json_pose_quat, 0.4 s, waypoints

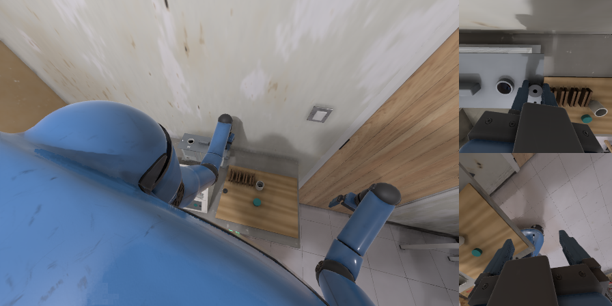R 547 -251 216, 0 0 -100, 0 -100 0, 94. L 542 428 154, 0 1 -100, 25 -97 -1, 28. Base. Head 38 55. Camera 87 44 936, 45 35 -82, 62 -79 0
{"right": {"position": [0.547, -0.251, 0.216], "rotation": [0.000, -1.000, 0.000, 0.000], "gripper": 0.094}, "left": {"position": [0.542, 0.428, 0.154], "rotation": [0.003, -0.992, -0.129, 0.002], "gripper": 0.028}, "base": [0.000, 0.000, 0.000], "head": [0.663, 0.960]}

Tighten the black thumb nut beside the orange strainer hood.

{"left": {"rotation": [0.004, -0.982, 0.187, 0.001], "gripper": 0.024}}
